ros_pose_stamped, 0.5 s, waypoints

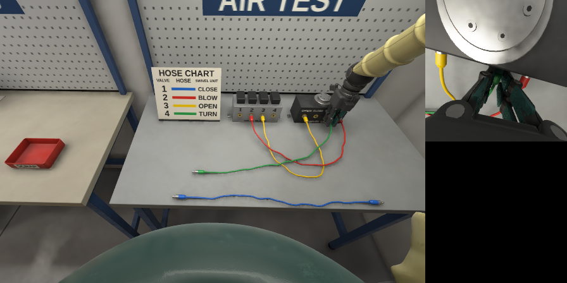R 766 -515 910, 0 0 -100, -1 -100 0, 15. Base. Camera 126 0 1523, 64 1 -77, 2 -100 0
pose: {position: {x: 0.7658, y: -0.5149, z: 0.9100}, orientation: {x: 1.000, y: -0.004, z: 0.000, w: 0.001}}
gripper: {position: 0.0148}
base: {forward: 0.0000, left: 0.0000, turn_left: 0.000}

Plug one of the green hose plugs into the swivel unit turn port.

pose: {position: {x: 0.7780, y: -0.5141, z: 0.9098}, orientation: {x: 1.000, y: -0.003, z: 0.002, w: 0.002}}
gripper: {position: 0.0069}
base: {forward: 0.0005, left: 0.0000, turn_left: 0.000}
